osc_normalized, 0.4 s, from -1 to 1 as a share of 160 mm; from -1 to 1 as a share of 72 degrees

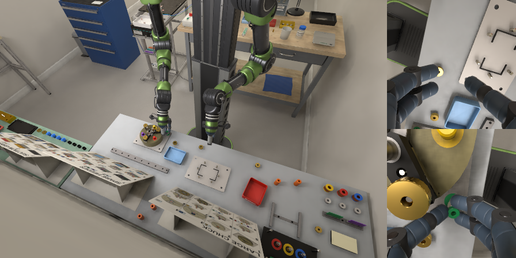R 313 -92 892, -1 0 -100, -96 -29 1, 3, tips 0 -11 145, 12 7 146, -12 10 147. L 302 199 1014, -1 0 -100, 94 34 -1, 30, tips 0 24 145, 12 -23 146, -12 -22 147. Base. Camera 762 405 1808, -48 -32 -81, -50 86 -4

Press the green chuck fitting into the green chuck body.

[-0.002, 0.004, -0.013, 0.000, 0.000, 0.000, 1.00, 0.000, 0.000, 0.000, 0.000, 0.000, 0.000, 0.000, 0.000, 0.000, 0.000, 0.000, 0.000, 0.000, 0.000, 0.000, 0.52, 0.000, 0.000, 0.000, 0.000, 0.000, 0.000, 0.000, 0.000, 0.000, 0.000, 0.000, 0.000]
